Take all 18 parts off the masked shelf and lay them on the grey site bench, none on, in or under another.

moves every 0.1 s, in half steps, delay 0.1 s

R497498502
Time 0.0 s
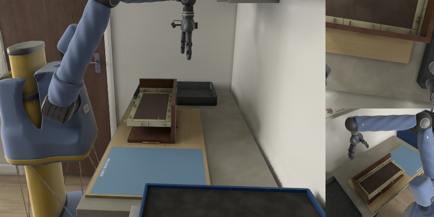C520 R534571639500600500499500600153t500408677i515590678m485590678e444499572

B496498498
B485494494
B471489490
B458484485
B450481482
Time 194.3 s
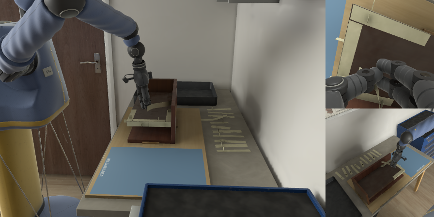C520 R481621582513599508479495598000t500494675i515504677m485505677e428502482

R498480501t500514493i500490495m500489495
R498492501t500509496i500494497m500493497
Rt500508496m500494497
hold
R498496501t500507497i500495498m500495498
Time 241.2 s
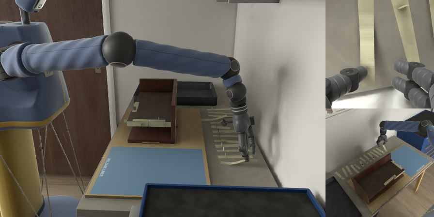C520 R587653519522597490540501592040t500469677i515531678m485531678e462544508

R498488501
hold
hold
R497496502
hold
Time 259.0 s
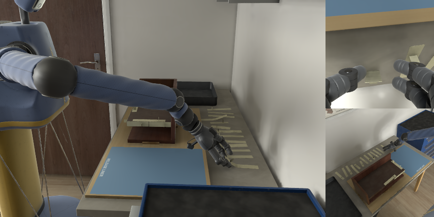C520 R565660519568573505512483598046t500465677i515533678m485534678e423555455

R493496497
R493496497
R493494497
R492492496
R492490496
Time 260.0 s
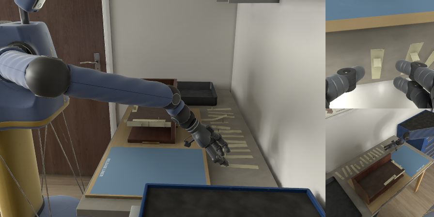C520 R562656517568573505512483598048t500464677i515534678m485534678e420554453

R482454503e489478495
R485462503e489482495
R489474505
R494486502
hold
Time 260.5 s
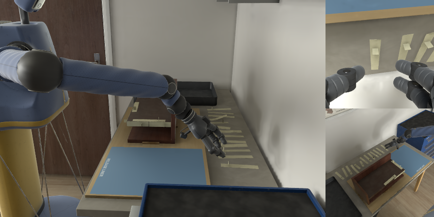C520 R558647517568573505512482598048t500464677i515534678m485534678e416549451

hold
hold
R495494503t500509500i500492500m500492500
R491488504t500512500i500488500m500488500
R483478504t500512500i500488500m500488500
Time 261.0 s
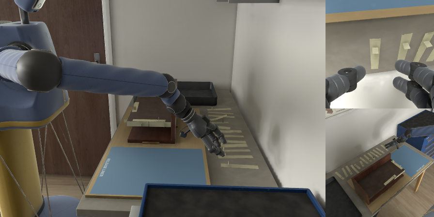C520 R558646517568573505512483598041t500468677i515531678m485531678e416549451

R476470504t500501500i500497500m500497500
R464460508501502504500t500507498i500495499m500495499
R454450510503504508500t500504500i500497500m500497500
R443442520505506511500t500506498i500495499m500496499e482466495
R435438526506508515500t500512496i500489497m500490497
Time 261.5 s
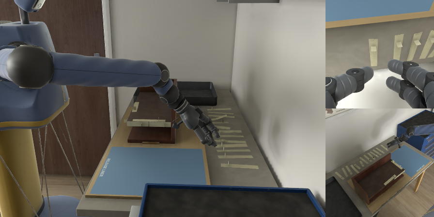C520 R549637519566575505515481597020t500479676i515521678m485521678e411546448

R429434535505510518500t500501500i500499500m500499500
R424438541505512521500t500506499i500495499m500495499
R422442549506514523500t500494503i500503502m500503502e507452517
R421444555506514523500t500496502e510448522
R420450560506512523500e516452526
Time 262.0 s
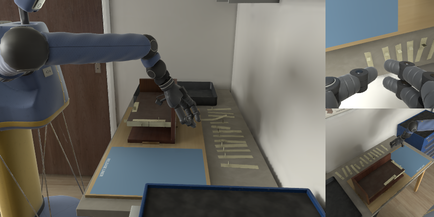C520 R527620530552585503529478593013t500482676i515517678m485517677e409532450

R419454566504514524500e519454528
R422460569504514524500e527456535
R424466573504514524500e526452538
R424470577503514522500e522424548
R423474578503514522500e515402560
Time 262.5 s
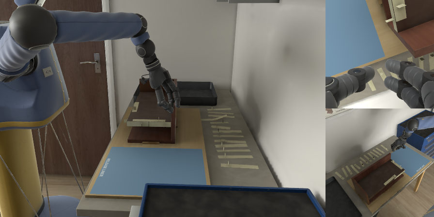C520 R506611548536593502545481587016t500480677i515518678m485518678e414516460

R424476580503514522500e518416561
R425482581503514522500e527448557
R429488584503514522500e528448561
R430494585502514523500e526440569
R430496588502514523500e534454569
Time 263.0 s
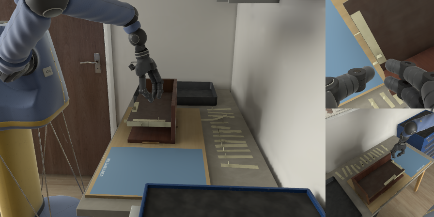C520 R487607570519598501559488580016t500480677i515518678m485518678e420496478

R432504589500514522500e541478562
R436512591502514520500e548492562
R441520587501514519500
R450532581500510514500
R460540572501506512500
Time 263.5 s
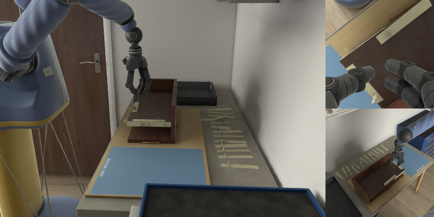C520 R472610590504600499569498573016t500480677i515518678m485518678e430492492

R473542555e542524536
R485540537502502503500e532522524
R495528521
R498518511
hold
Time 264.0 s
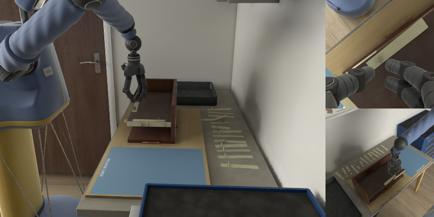C520 R468621601500600500570500571016t500480677i515518678m485518678e440497503

hold
R498498501
hold
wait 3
R498500501
hold
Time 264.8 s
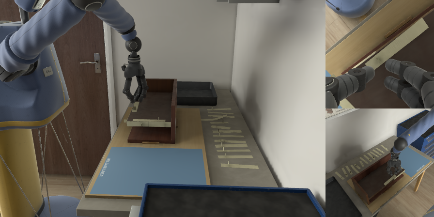C520 R468621601500600500570500571016t500480677i515518678m485518678e441498502

hold
hold
R498504504t500502500i500499500m500499500
R498512504t500506498i500495499m500495499
R498524504t500502499i500498499m500499499
R498532504t500507497i500494498m500494498
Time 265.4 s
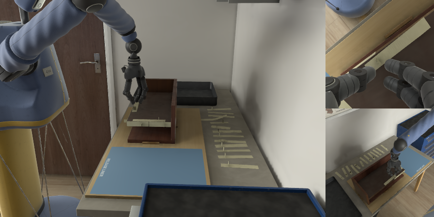C520 R468624601500600500570500571009t500484675i515515677m485516677e442500503

R497532502t500500501i500499500m500499500
R497526502t500504499i500497499m500496499
R497516502t500507497i500494498m500495498e506510501
R498508504t500497501i500502501m500501501
Rm500503502
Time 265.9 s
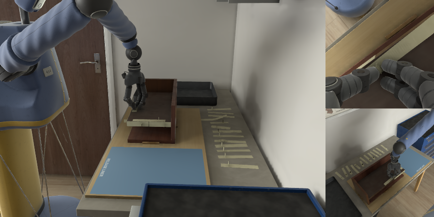C520 R467631601500600500570500571000t500489674i515511676m485511676e445503504

hold
R498498501
hold
Rt500503500i500497500m500496500
R498498501t500504500i500496500m500495500
Ri500496500
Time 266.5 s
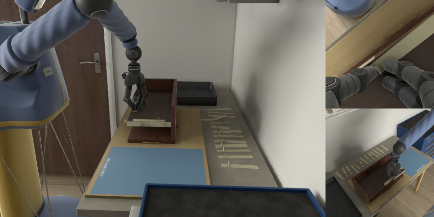C520 R467631601500600500570500571007t500484676i515514678m485514678e445503504

Rt500504500i500496500m500495500
Rt500504500i500496500m500496500
Ri500495500
Rt500500499i500500499m500499500
Rt500503499i500498499m500498499
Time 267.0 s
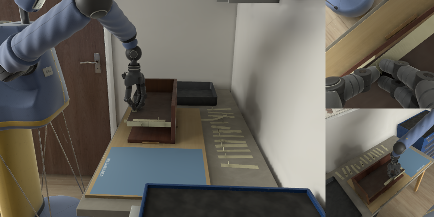C520 R467631601500600500570500571000t500489676i515508678m485507678e445503504

Rt500507496i500496497m500495497
Rt500510495i500494497m500493496
Rt500509496m500494497
Rt500509496i500496499m500495498
Rt500508497
hold
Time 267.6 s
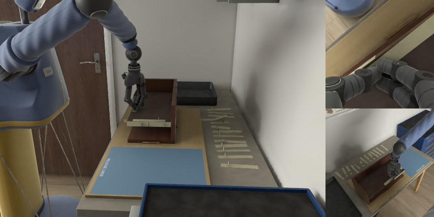C520 R467631601500600500570500571000t500491675i515504676m485504676e445503504

hold
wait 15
R498500504
Ri500496498
hold
hold
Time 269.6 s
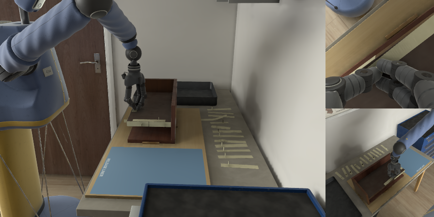C520 R467631601500600500570500571000t500492675i515504676m485504676e445503504

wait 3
R499498506
R500498507
R499500508
R499500508i500497499
hold
R499500508
hold
hold
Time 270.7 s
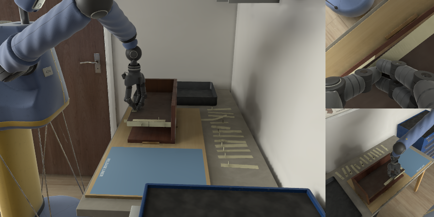C520 R467631601500600500570500571000t500491675i515503675m485503676e445503504

R499500506t500515493i500493497m500491496
R498500501t500520490i500489495m500487494
Rt500520489i500489494
Ri500488494m500487494
Rt500519490
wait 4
R499498506
hold
R500498507
R499496508
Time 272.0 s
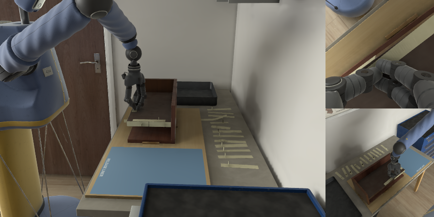C520 R467631601500600500570500571000t500493675i515503675m485502676e445504504

R500494510
R498494511
R498494511
R499494513
R499492513t500520489
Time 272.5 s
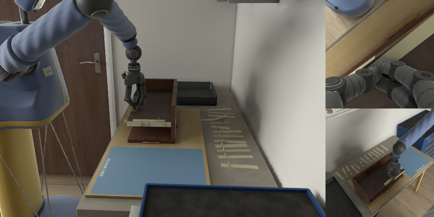C520 R467631601500600499570501571000t500492675i515502675m485501676e445503505

R499490516
R499488516i500488494
R500484517
R499478520i500487493
R498472521m500487494
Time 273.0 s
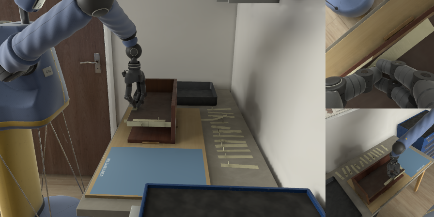C520 R468628604500600499570501571000t500494674i515499674m485502676e445501506

R498470521t500516492i500493497m500488495
R498468518t500517491i500492496m500487494e492482506
R500470517t500518491i500491495
R498468518t500516492i500492496m500488494
R498468518t500512494i500495498m500491496
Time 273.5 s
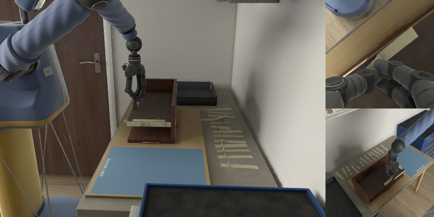C520 R468621608500600500570500571000t500495674i515500675m485503676e444497509

R498466518t500513493i500494497m500490495
R498458521t500514493i500493497m500489495
R497448524t500515492i500492496m500488494e487472516
R499438523e480464514
R498432518t500514493i500493497m500489495
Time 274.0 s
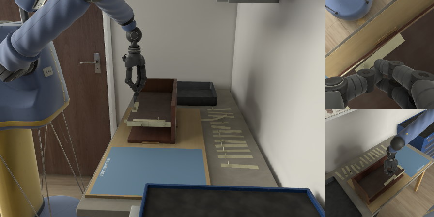C520 R468608613500600500570500571000t500495675i515500675m485503676e440489513

R498442511t500512493i500495497m500491495
R498462504t500507496i500499499m500495497
R498480501t500502498i500502500m500498499
Rt500498500i500505502m500501501
Rt500496500i500507502m500502501
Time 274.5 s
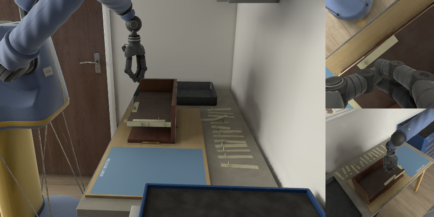C520 R468599614500600500570500571000t500494674i515501675m485504677e437485513

Ri500507503
Rt500496501i500508503m500502501
R498498501499496498500t500490502i500515504m500508502
R497502500499490498500t500478502i500521503m500517501
R496504498500482500500t500474501i500525501m500526501
R497508495500476500500i500522500m500522500
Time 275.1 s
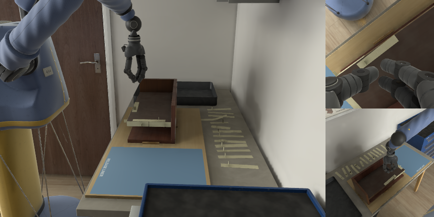C520 R468600614500600500567500575015t500479676i515517678m485515678e437485513

R495510493500468500500t500490500i500514500e495500493
R495512493500464500500
R495510493500462500500i500501500
R494512492500462500500t500501500
R494512492500462500500
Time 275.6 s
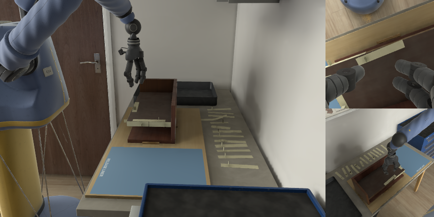C520 R467602612500600500543500590047t500464676i515534678m485533678e436485511

R494512492497464500500i500499500e498502494
R495512493497464500500m500499500e498498497
R495510493500462500500t500501501i500499500e498502494
R495510493500462500500i500499500e499504488
R494512492500462500500t500501500e499506491
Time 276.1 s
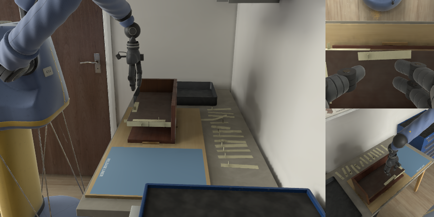C520 R466606609500600500509500600046t500465676i515533678m485533678e436485510

R494514492500462500500
R495512493500464500500
R495510493499464498500
R496510491499462498500
R494512492500462500500e496502491
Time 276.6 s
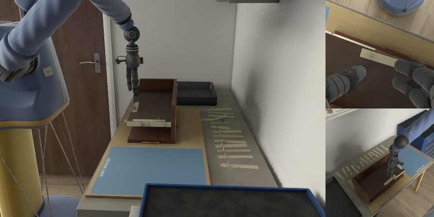C520 R465610606500600500470500596044t500466676i515533678m485533678e436487508

R494512492500462500500
R495512493500464500500
R496514491500466500500
R496518491500472500500
R496522491499480498500
